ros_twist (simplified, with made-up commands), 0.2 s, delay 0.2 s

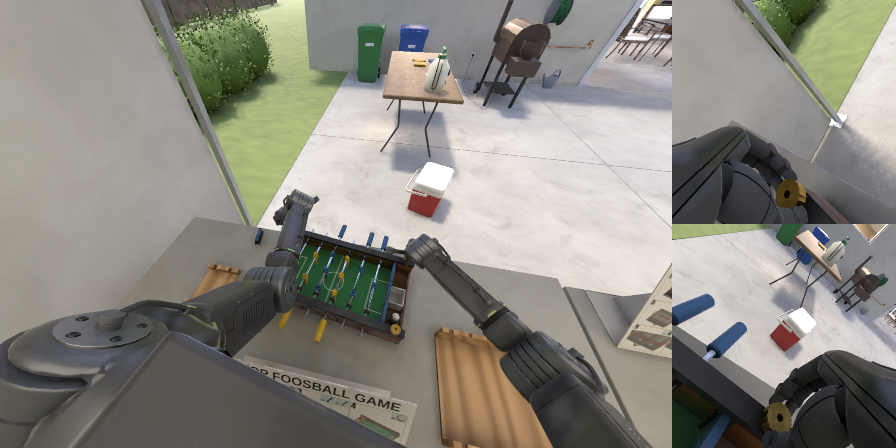R 603 -46 103, -1 0 -100, 100 -2 -1, 17, tips 11 24 104, 21 54 106, 5 54 105, -8 34 51, -18 33 46. L 590 404 103, -1 0 -100, -26 -97 0, 19, tips 13 -23 104, 19 -55 105, 5 -54 105, -8 -33 50, -18 -33 45. Base. Camera 128 29 749, 62 24 -75, 36 -93 0

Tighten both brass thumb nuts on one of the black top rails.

right_twist: {linear: {x: -0.001, y: 0.014, z: -0.001}, angular: {x: 0.01, y: 0.01, z: -0.78}}
right_gripper: {position: 0.002}
right_thumb: {thumb_x: 0.007, thumb_y: 0.006, thumb_z: 0.001}
right_index: {index_x: 0.000, index_y: 0.000, index_z: 0.000}
right_middle: {middle_x: 0.001, middle_y: 0.008, middle_z: 0.007}
right_ring: {ring_x: 0.000, ring_y: 0.004, ring_z: -0.008}
right_little: {little_x: -0.002, little_y: 0.005, little_z: -0.003}
left_twist: {linear: {x: 0.000, y: -0.002, z: 0.000}, angular: {x: -0.01, y: 0.00, z: -0.17}}
left_gripper: {position: 0.004}
left_thumb: {thumb_x: 0.000, thumb_y: 0.000, thumb_z: 0.000}
left_index: {index_x: 0.000, index_y: 0.000, index_z: 0.000}
left_middle: {middle_x: 0.000, middle_y: 0.000, middle_z: 0.000}
left_ring: {ring_x: 0.000, ring_y: 0.000, ring_z: 0.000}
left_little: {little_x: 0.000, little_y: 0.000, little_z: 0.000}
cmd_vel: {linear: {x: 0.000, y: 0.000}, angular: {z: 0.00}}
